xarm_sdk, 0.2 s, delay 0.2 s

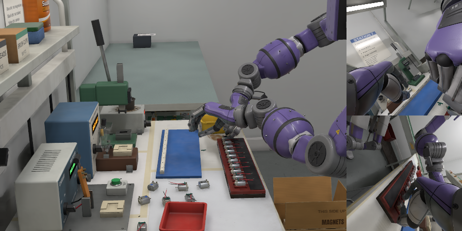R 425 -321 37, 56 12 -82, -15 99 4, 12, tips 18 28 107, 18 66 107, 6 44 74, -10 40 66. L 508 -246 84, 64 -23 -73, -66 32 -68, 10, tips 15 -34 124, 21 -59 126, 4 -59 125, -12 -60 122. Base. Camera 492 1248 570, 6 -96 -28, -100 -5 -3
right.set_servo_cartesian([424.6, -320.7, 36.6, 177.2, 34.9, -173.1])
right.set_gripper_position(108)
right.move_thumb(17.7, 27.9, 106.5)
right.move_index(17.6, 66.4, 107.4)
right.move_middle(6.4, 43.8, 74.1)
right.move_ring(-9.7, 40.3, 65.6)
left.set_servo_cartesian([508.0, -245.7, 83.6, -137.4, 3.0, -113.0])
left.set_gripper_position(89)
left.move_thumb(14.7, -34.2, 124.3)
left.move_index(21.1, -59.2, 125.6)
left.move_middle(4.1, -59.2, 125.4)
left.move_ring(-12.5, -60.1, 121.8)
base.move(0.0, 0.0, 0.0)

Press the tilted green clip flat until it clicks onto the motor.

right.set_servo_cartesian([428.0, -321.2, 33.9, 177.2, 34.8, -173.1])
right.set_gripper_position(110)
right.move_index(17.3, 65.6, 107.2)
right.move_middle(6.4, 43.8, 74.2)
right.move_ring(-9.7, 40.7, 65.8)
left.set_gripper_position(91)
left.move_thumb(14.7, -34.0, 124.4)
left.move_index(21.0, -59.4, 125.8)
left.move_middle(4.1, -59.4, 125.5)
base.move(-0.1, 0.0, 0.0)
